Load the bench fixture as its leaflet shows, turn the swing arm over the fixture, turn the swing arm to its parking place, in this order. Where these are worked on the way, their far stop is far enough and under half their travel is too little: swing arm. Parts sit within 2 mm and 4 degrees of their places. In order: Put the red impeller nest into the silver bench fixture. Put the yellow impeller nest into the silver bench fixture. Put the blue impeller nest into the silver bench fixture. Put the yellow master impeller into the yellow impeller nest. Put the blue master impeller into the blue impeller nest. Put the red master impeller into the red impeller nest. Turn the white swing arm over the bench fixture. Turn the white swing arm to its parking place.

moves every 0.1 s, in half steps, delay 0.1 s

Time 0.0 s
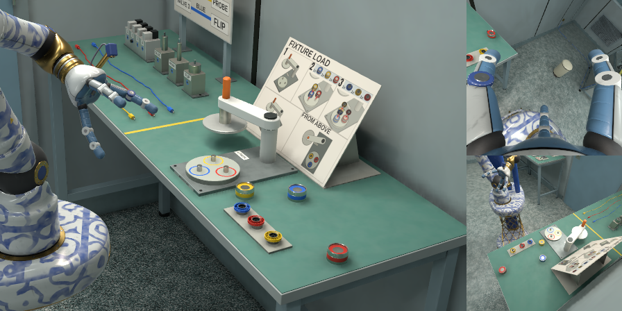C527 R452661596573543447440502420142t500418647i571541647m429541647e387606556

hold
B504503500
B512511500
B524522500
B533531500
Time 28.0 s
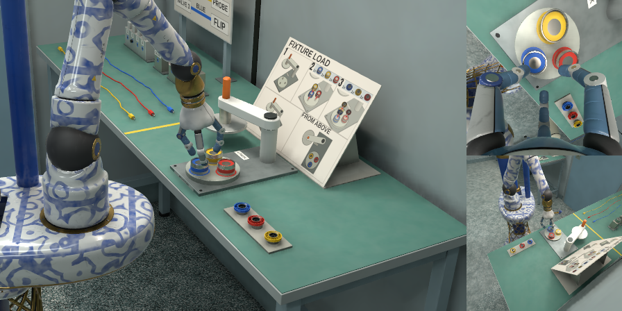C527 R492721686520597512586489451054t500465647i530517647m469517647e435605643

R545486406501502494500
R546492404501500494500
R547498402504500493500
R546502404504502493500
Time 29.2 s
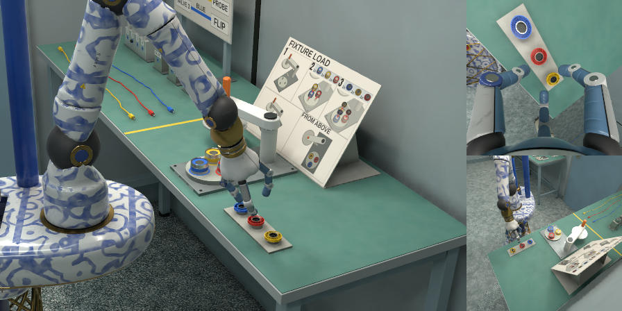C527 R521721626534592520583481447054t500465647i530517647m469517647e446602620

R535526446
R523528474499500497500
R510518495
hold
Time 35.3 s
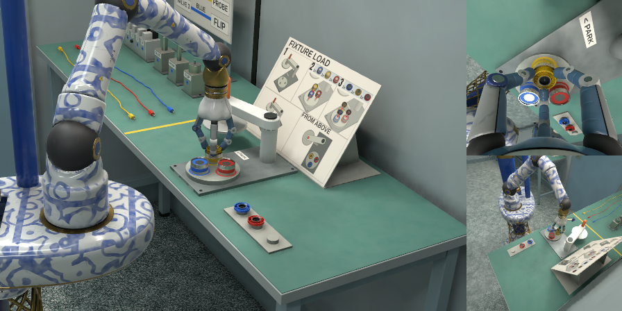C527 R498728708500600500586500449036t500474646i522513646m477513646e440623670

Rt500498500i502501500m498501500
Rt500494500i506503500m496503500
Ri506503500
R500500500i504502500m497502500
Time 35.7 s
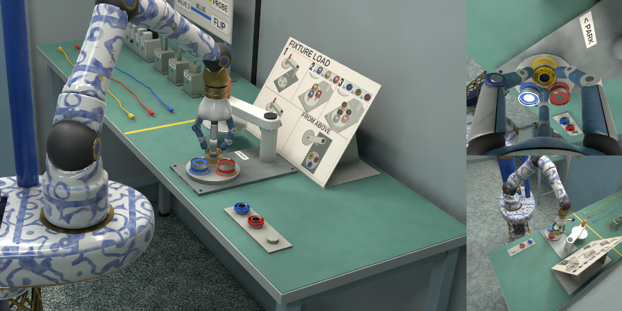C527 R498728708500600500586500449042t500471646i525514646m474514646e440623670

Rt500498500
hold
R500496500t500498500i501501500m498501500
R500478500
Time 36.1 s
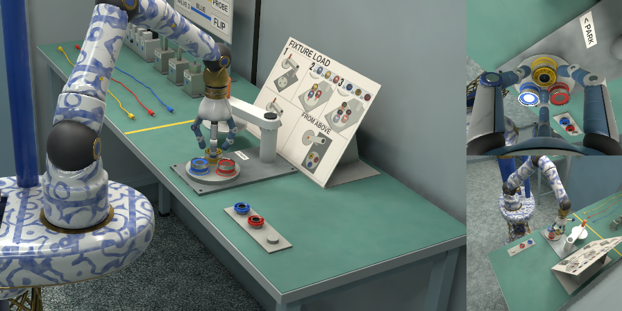C527 R498728708500600500586500449050t500467646i529516646m472516646e440623670

R500458496
R505444473502500497500
R510442445505500491500
R513456419507500488500
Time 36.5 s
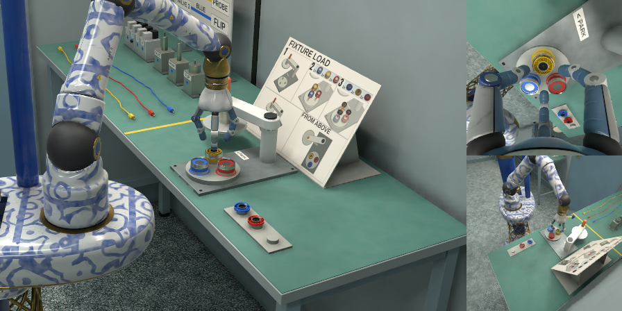C527 R498719705502600501586499449053t500465646i530517646m470517646e439619666

R517478403507502485500
R519496395508502484500
R519504395509502482500
R518510396510500480500
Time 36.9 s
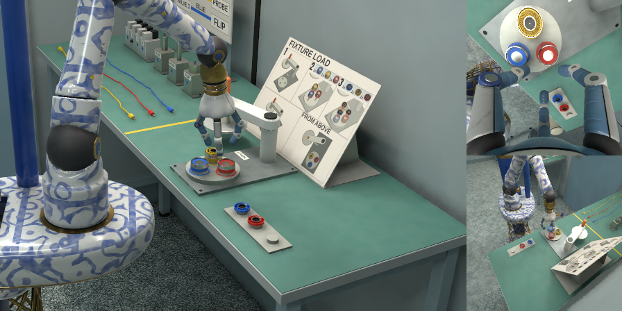C527 R502715684513599508585493447053t500465646i530517646m470517646e436608650

R518514396510500480500
R519516395509502482500
R520518397509502482500
R520524405508502484500
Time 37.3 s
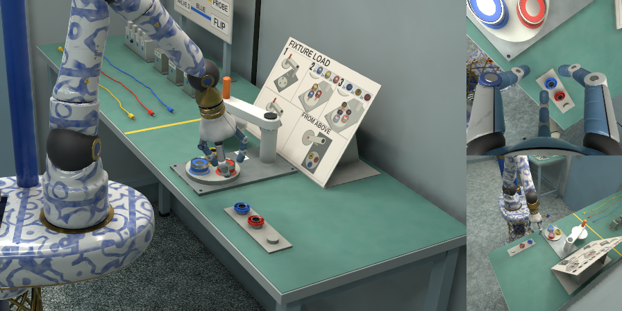C527 R506718663527595515583485446053t500465646i530517646m470517646e435602634

R521528415506502487500
R521532442
R515534472499500497500
R508524491
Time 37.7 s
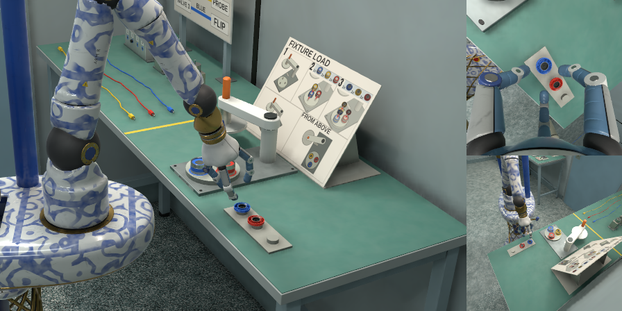C527 R510724648534592518581481445053t500465646i530517646m470517646e440602626

hold
hold
hold
hold
R509504508496500511500e508508537
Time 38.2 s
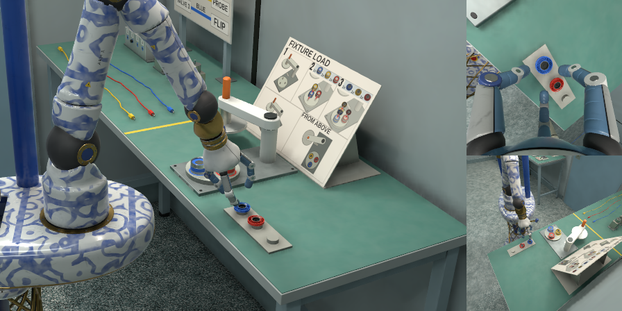C527 R511726647535592518581480445053t500465646i530517646m470517646e443603626

R518510513488500523500e521520571
R522518518481498535500e535536593
R522522513478498540500
R517530510479500534500
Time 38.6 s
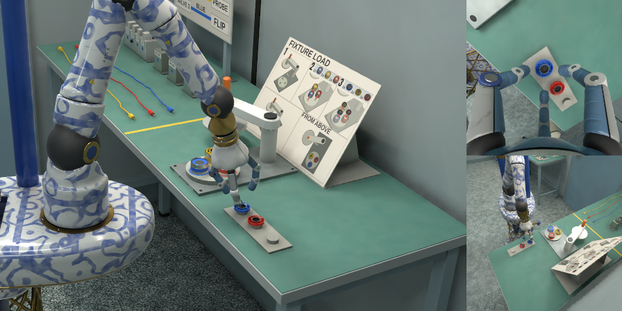C527 R513728650520597511584489446053t500465646i530517646m470517646e447607638

R512536507485500526500t500502500i498499500m502499500
R505536503493500515500t500508500i496498500m504498500
R503530499t500509500
R500518500t500504500i496498500m504498500
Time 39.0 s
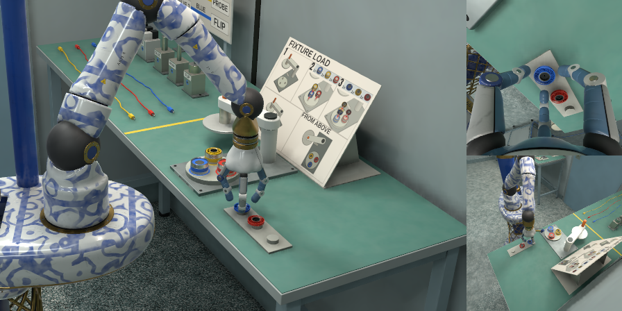C527 R516735651500600500585500447049t500468646i528516646m471517646e457616652

Rt500503500i496498500m504498500
Ri496498500m504498500
Rt500501500i499499500m501499500
Rt500506498i492495497m508495497
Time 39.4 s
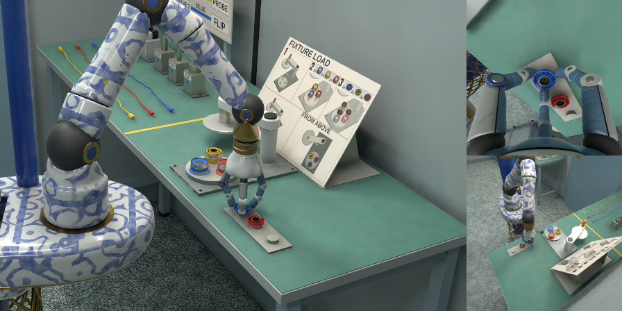C527 R516738651500600501585500447039t500474646i524514646m476514646e459617652

Rt500513495i484490492m517490492
Rt500517493i479488489m521488489
Rt500515494i482490491m519489491
Rt500514494i483491492m517490492
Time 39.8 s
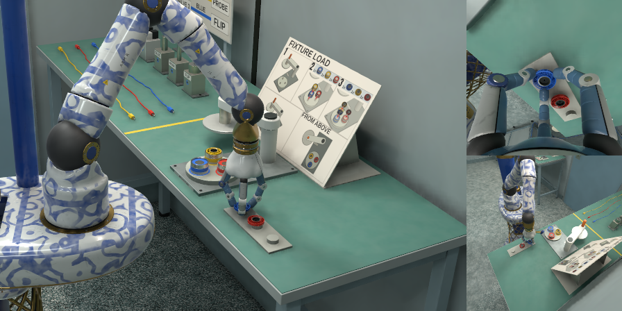C527 R516738651500600501585500447034t500476646i522512645m478513646e459617652

Rt500512495i485492493m516491493
R500496500t500511495i486493494m515491493
R500478500t500511496m514492494
R499456502i487493495
R492434514
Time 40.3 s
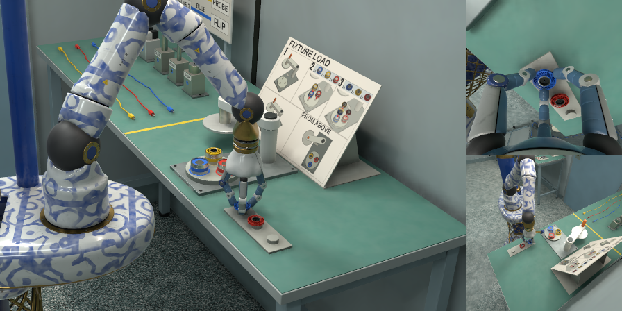C527 R516736651500600501585500447034t500476646i522512645m478513646e458617652

R481424531
R464432556t500510496i487493495m513492495
R451450573i487494495m512492495
R447468585t500509496i488494495
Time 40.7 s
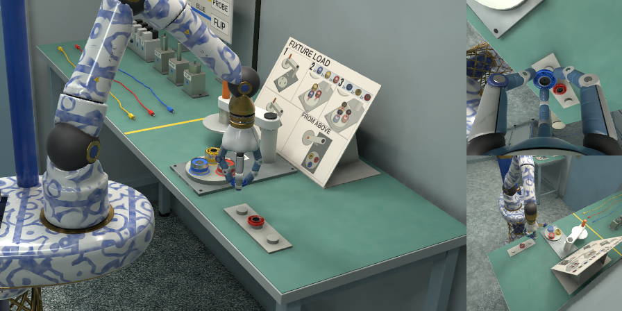C527 R512722657500600501585500447034t500476646i522512646m478513646e447610648

R445480588i489494495m512493495e457496516
R442490589
R442498589500500500500t500508497
R446508586
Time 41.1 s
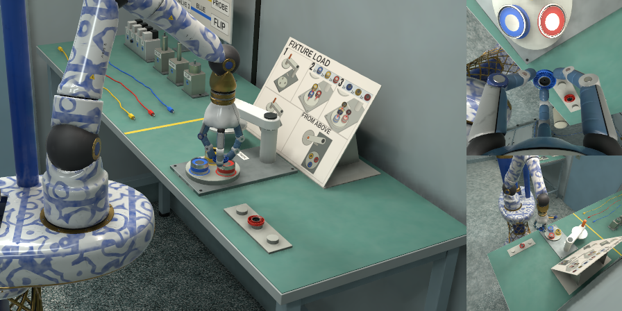C527 R500717675500600500585500447034t500476646i522513646m477513646e438609650

R450516580t500509496i488494495m513492494
R462528559
R478538533
R492538514
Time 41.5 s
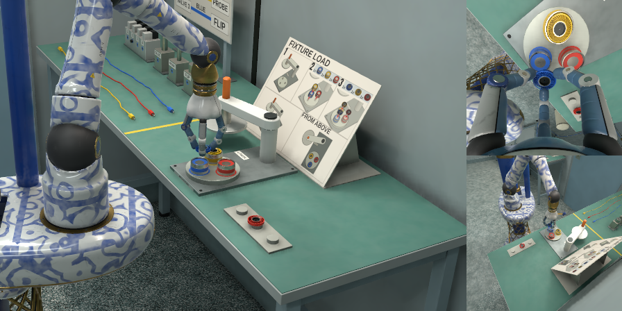C527 R490720692500600500585500447034t500476646i522513646m477513646e433611656

R498530503t500511496i487493494m514492493
Ri486493494m515491493
R499504497
hold
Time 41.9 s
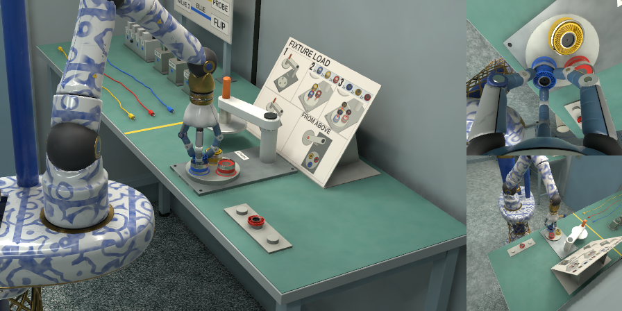C527 R489726694500600500585500447034t500476646i521513646m477513646e434614660

hold
hold
R500504500i487493494m514492494
R500508500
hold
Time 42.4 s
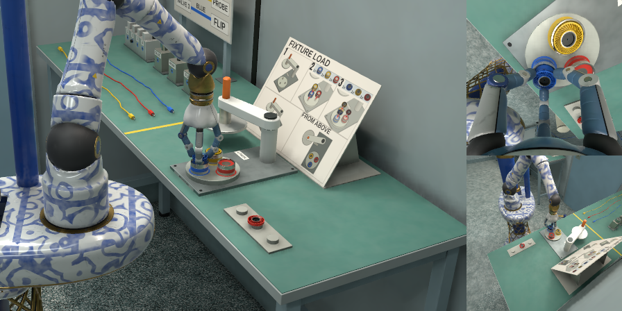C527 R489727693500600501585500447034t500476646i521513646m477513646e434614660

R500504500499500502500t500508497i490495496m510494496
Rt500503499i497498499m504498499
R500504500t500499500i501500500m499500500
Rt500499500i501501500m499500500
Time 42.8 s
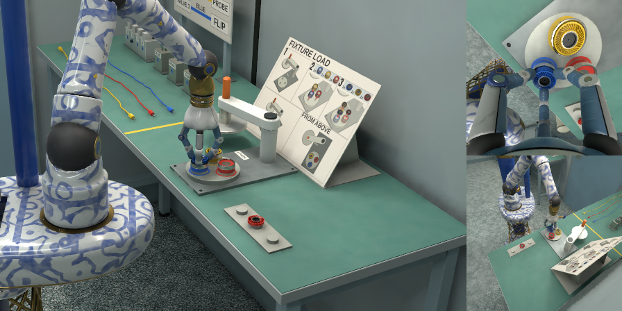C527 R489728693500600500585500447035t500476646i522513646m477513646e435615661

Rt500498500i501501500m499501500
Rt500497500i502501500m498501500
Rt500493500i505502500m496502500
Rt500492501i505503500m496502500
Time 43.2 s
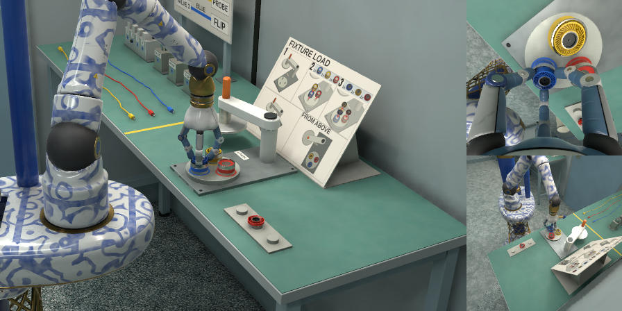C527 R489728693500600500585500447039t500474646i524514646m475514646e435615661

hold
hold
hold
R500476500t500499500i502501500m498501500
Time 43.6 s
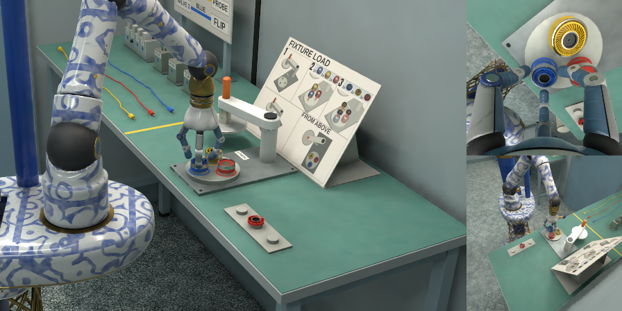C527 R489728693500600500585500447050t500466646i528517646m471516646e435615661

R501452494501500498500
R513440471503500495500
R526444441502500492500
R538460418504500489500
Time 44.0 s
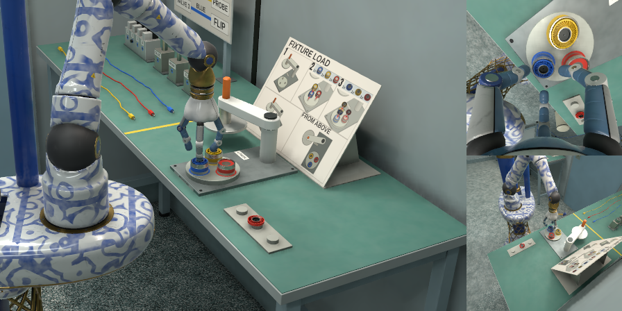C527 R490720691501600501585500447053t500465647i530518646m470517646e433611655

R542480404507502485500
R544498400509502482500
R545506399510502480500
R546510397508502479500
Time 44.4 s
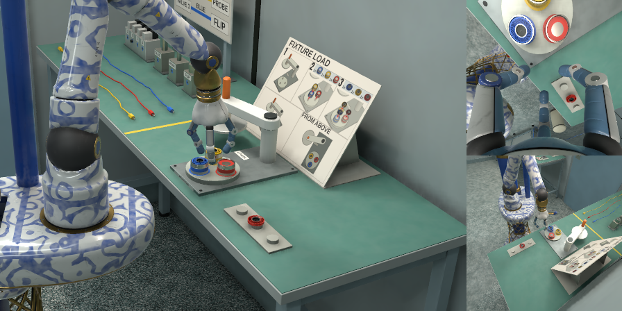C527 R498715672511599507584494446054t500465646i530518646m470517646e434604639

R545514399508502479500
R545516401509502482500
R545520401509500482500
R546524404508500484500
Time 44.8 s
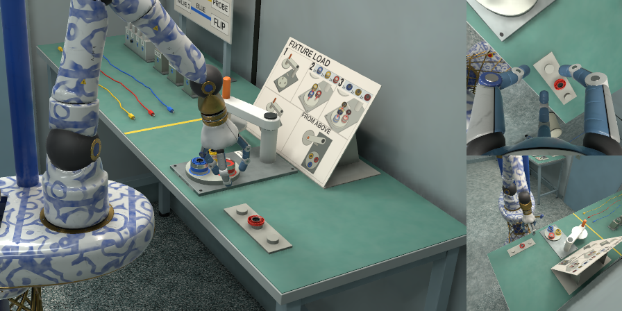C527 R508718651525596514582486445054t500465646i530518646m469517646e436601628

R543528414506502487500e544508494
R535534442502502492500e548514506
R524534472500500496500e543514510
R512522491
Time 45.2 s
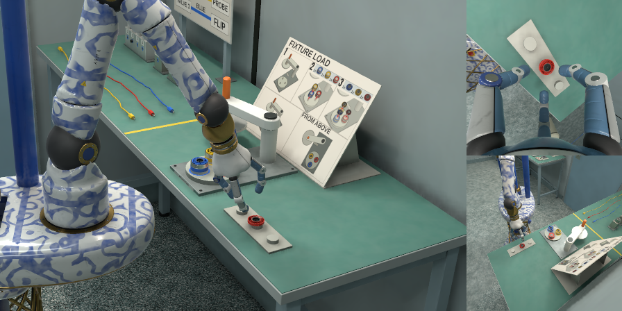C527 R517724635534592518580482443054t500465646i530518646m469517646e445603626

hold
hold
hold
hold
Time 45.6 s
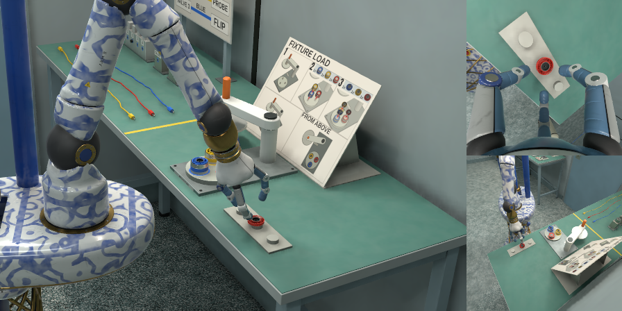C527 R518726633535592518580481443054t500465646i530518646m469517646e448604626

R509504508494500510500
R519508511488500523500
R524516514481498535500
R523520512478500540500
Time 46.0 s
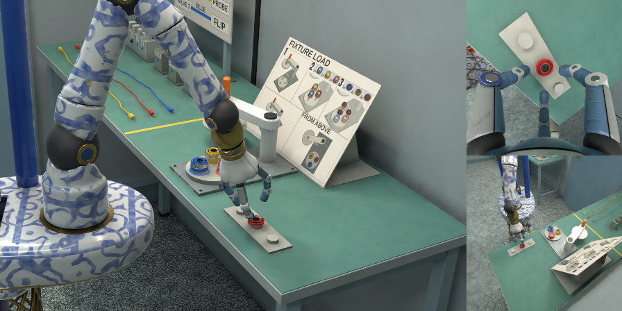C527 R520727635527595514582485444054t500465646i530518646m469517646e451606632

R518528509478500536500
R513536506485500526500t500503500i499499500m502499500
R508536502493500515500t500505500i494496500m507496500
R502530501i492495500m509495500
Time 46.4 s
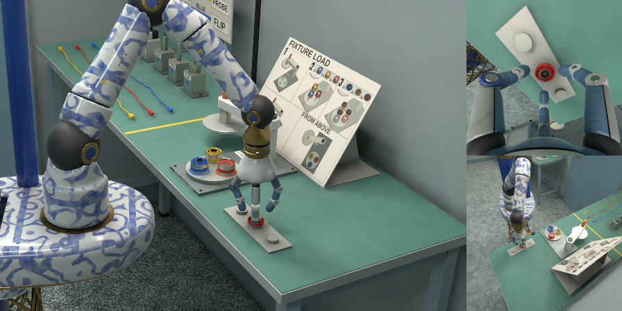C527 R523733636502600500584498446053t500466646i530518646m470517646e462617649

R500518500t500505500i497498500m504498500
Rt500505500i497498500m504498500
R500500500t500502500m503499500
Rt500508497i488493496m512493495
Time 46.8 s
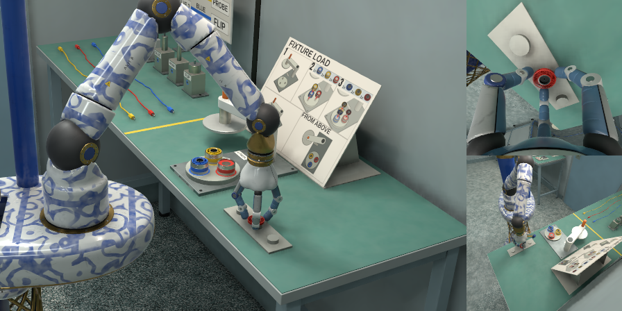C527 R524738636500600500584500445039t500472646i525514646m476514647e465620650

Rt500502500i501500500m501500500
Rt500507498i492496497m508495497
Rt500513495i485492493m515492493
Rt500515494i480489491m519489490
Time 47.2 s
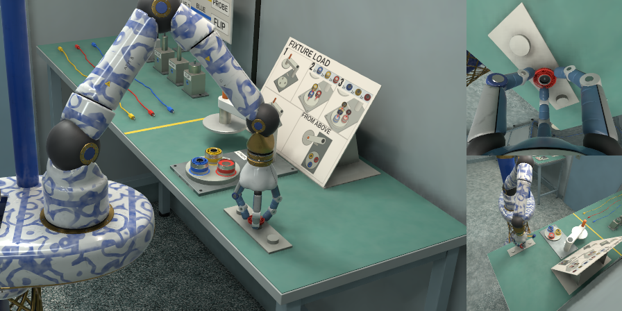C527 R523738636500600500584500446036t500474646i524513646m478513646e465620650

Rt500512495i483491493m516491492
Rt500511496i486492494m514492493
R500496500t500510496i487493494m513493494
R500474500t500509497i488493495m513494495
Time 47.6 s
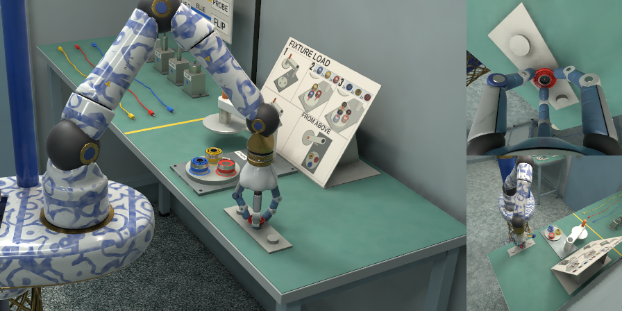C527 R523737636500600500584500446034t500475646i523513646m479512646e465620650

R498450503m512494495
R492430525
R485422552i489493495
R476434579t500508497i489494496m511495496
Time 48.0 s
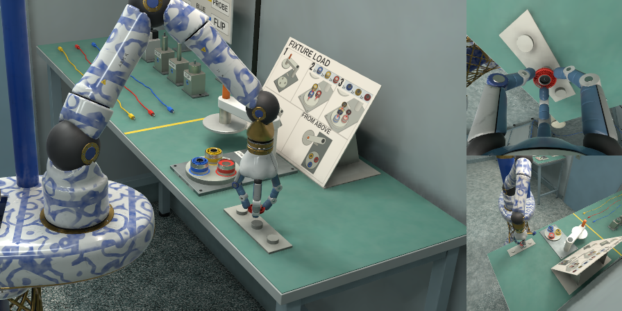C527 R523728638500600500584500446034t500475646i523513646m479512646e459616649

R469456598
R466474608i490494496e454498530
R464484611m510495496
R464492611500500500500t500507497i490495496
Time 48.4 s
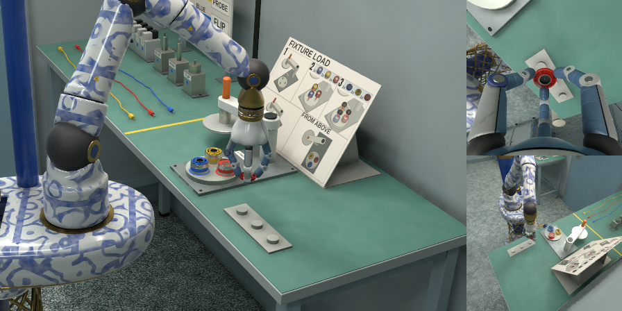C527 R517718657500600500584500445034t500475646i523513646m479512646e448612652

R465498609
R466508608
R468516604
R475530581t500508497i488493495m511494495
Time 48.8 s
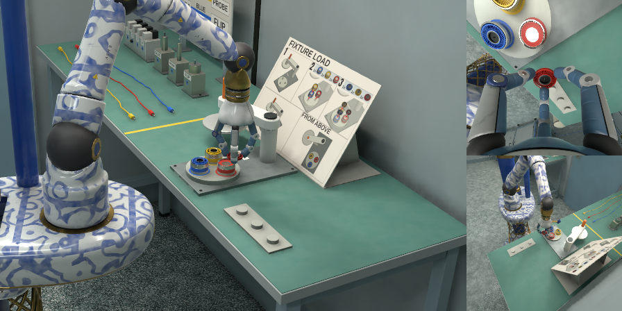C527 R510717680500600499584499445034t500475646i523513646m479512646e442615659

R482540552t500509497m512494495
R493538524i487493495e501522526
R499530506
R498518499
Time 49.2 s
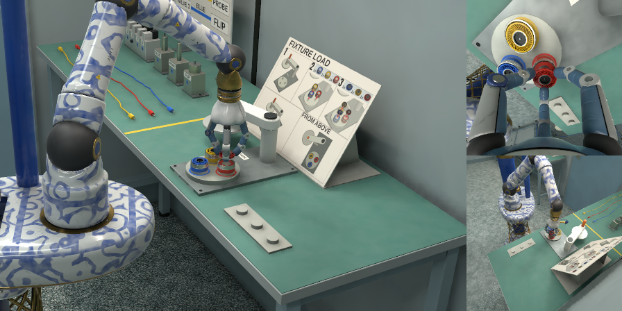C527 R506725693500600499584499445034t500475646i523513646m479512646e441621667

Rt500508497i488493495
hold
Ri489494495m511495495
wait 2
R503500499i488494495
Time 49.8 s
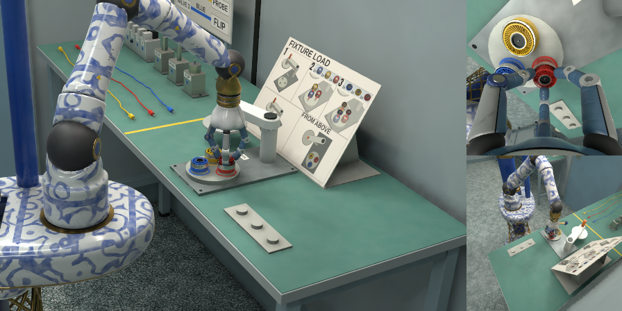C527 R506727693500600500584500445034t500475646i523513646m479512646e441622668

R503502499i487493495
R500504500t500509497m512494495
Rt500507498i490495497m509496497
R500502500t500502499i497498499m503498499
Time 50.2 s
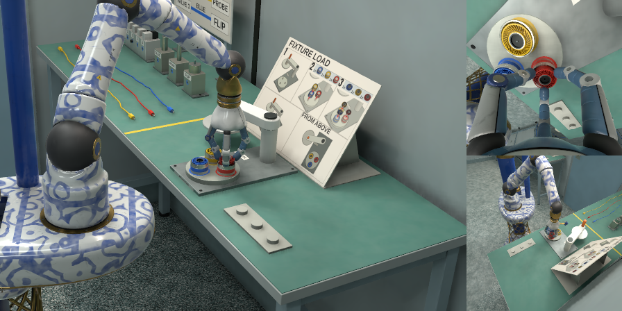C527 R506727693500600500584500445034t500475646i523513646m479512646e441622668

R500502500t500499500i501500500m499500500
R500502500t500498500i501501500m499501500
Rt500498500i501501500m499501500
Rt500498500i502501500m498501500
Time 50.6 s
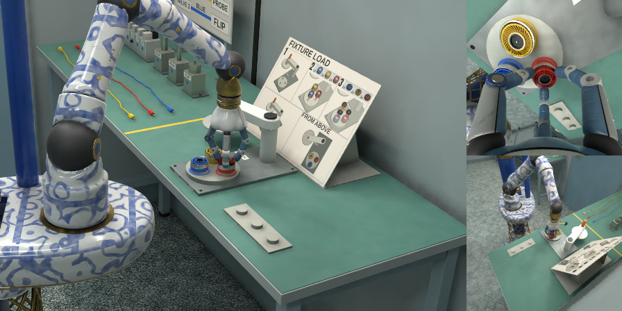C527 R506728693500600500584500445038t500473646i525514646m478513646e442622668

Rt500495500i504503500m495503500
Rt500495500i504502500m494503500
Rt500496500
Rt500498500
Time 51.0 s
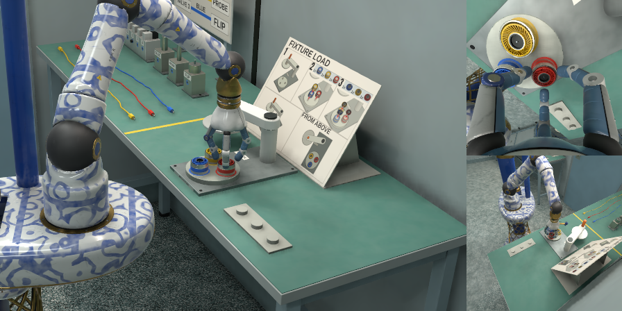C527 R506728693500600500584500445048t500468646i528516646m473516646e442622668

hold
R500496500t500502500i498499500m502499500
R500478500i497498499m503498499
R499454502t500509497i488493496m512493496
R500428512502502497500t500502500i497499500m502499500
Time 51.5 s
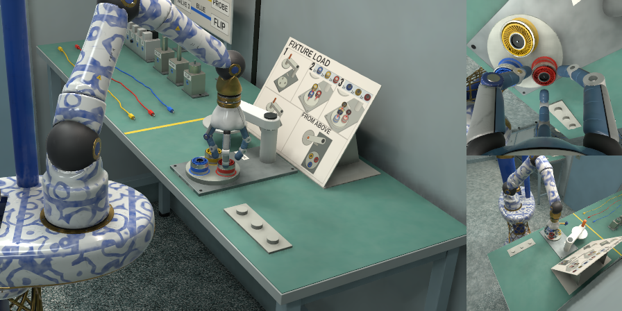C527 R506726693500600500584500446047t500469646i528516646m473516646e441621668

R498412527502502492500t500507499i492496498m508495498
R496412549506504487500t500498502i504502502m496502502
R495420570508504484500t500498501
R496432584507504481500
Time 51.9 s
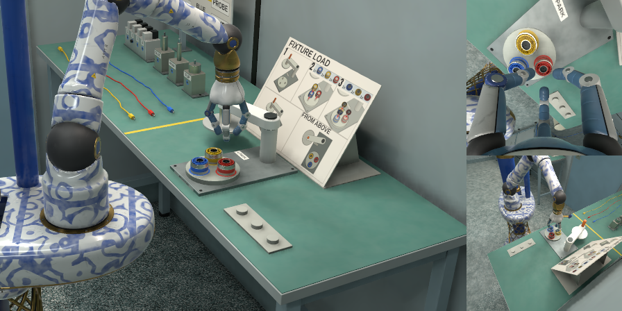C527 R506710699506600502583496444032t500475645i521512645m480512645e436616662

R495442590508504479500
R493450596511506478500e466516526
R492456598512506477500
R493460601511504478500
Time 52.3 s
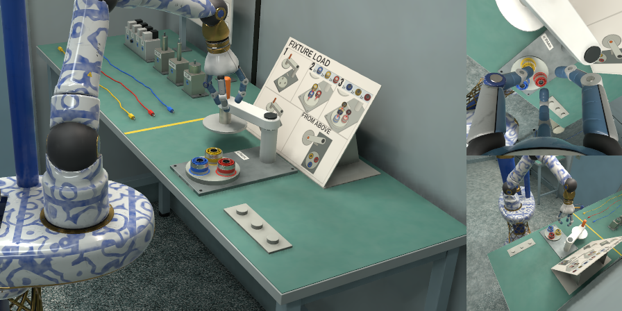C527 R505696717520598508580488441041t500471646i525514646m475514646e429617665

R496460600510504480500
R496464596509504482500
R495470590509504485500
R495482570507502488500
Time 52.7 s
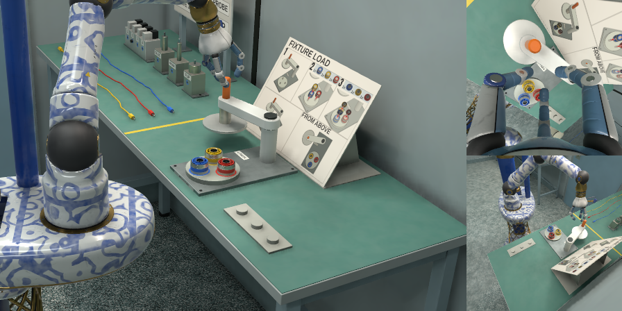C527 R505688738535593512575481437042t500471646i525514646m475514646e425624673

R498494546504500493500
R501500522
hold
hold
